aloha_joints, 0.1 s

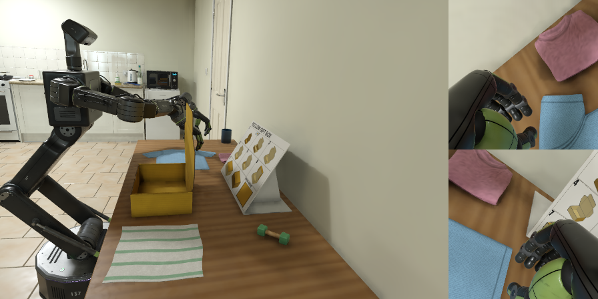R joints 82 33 -92 96 47 -75 78, 571 -127 113, -1 0 -100, 99 -14 -1, 27, tips 15 26 124, 21 68 126, 4 68 125, -12 69 122, -28 71 109. L joints 61 16 -49 73 29 -80 39, 648 112 123, -1 1 -100, -100 -2 1, 15, tips 16 -34 122, 21 -63 124, 4 -65 124, -12 -68 122, -27 -70 109. Torso joints 379. Base. Camera 458 -1440 511, 20 94 -29, 98 -19 5
[1.070, 0.286, -0.860, 1.276, 0.503, -1.402, 0.687, 0.16, 0.016, -0.034, 0.122, 0.021, -0.063, 0.124, 0.004, -0.065, 0.124, -0.012, -0.068, 0.122, -0.027, -0.070, 0.109, 1.435, 0.580, -1.598, 1.671, 0.821, -1.306, 1.354, 0.28, 0.015, 0.026, 0.124, 0.021, 0.068, 0.126, 0.004, 0.068, 0.125, -0.012, 0.069, 0.122, -0.028, 0.071, 0.109, 0.379, 0.000, 0.000, 0.000]

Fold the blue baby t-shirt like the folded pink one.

[1.104, 0.203, -0.873, 1.032, 0.490, -1.245, 0.629, 0.27, 0.015, -0.026, 0.124, 0.021, -0.067, 0.126, 0.004, -0.068, 0.125, -0.012, -0.068, 0.122, -0.027, -0.070, 0.109, 1.408, 0.501, -1.602, 1.459, 0.816, -1.216, 1.293, 0.29, 0.015, 0.025, 0.124, 0.021, 0.068, 0.126, 0.004, 0.069, 0.126, -0.012, 0.069, 0.122, -0.027, 0.071, 0.109, 0.379, 0.000, 0.000, 0.000]
